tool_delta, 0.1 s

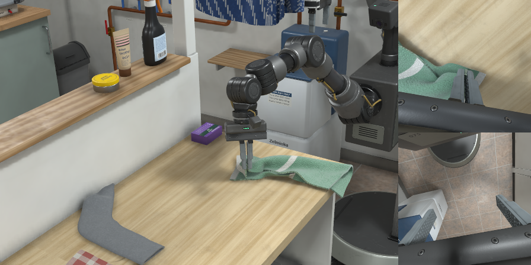R 425 673 2234, 0 100 0, -57 0 -82, 110. L 97 833 1471, 1 96 -27, -100 0 -4, 4. Camera 879, -2 44 90, 100 4 0

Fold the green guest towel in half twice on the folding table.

R500500500 L500506510499501503496
